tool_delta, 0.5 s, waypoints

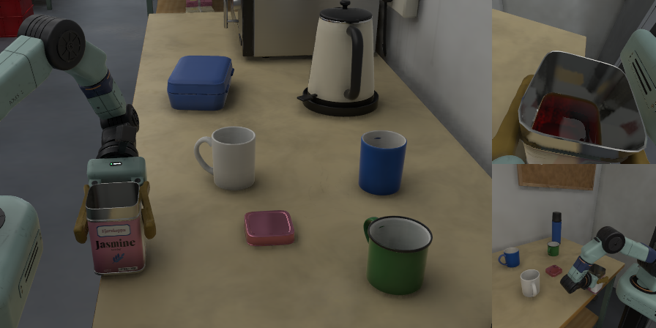R -191 499 766, 11 34 -93, -99 0 -11, 82. Camera 570, 0 46 89, 100 0 0

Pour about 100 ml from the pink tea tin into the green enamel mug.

R527500489500500500484
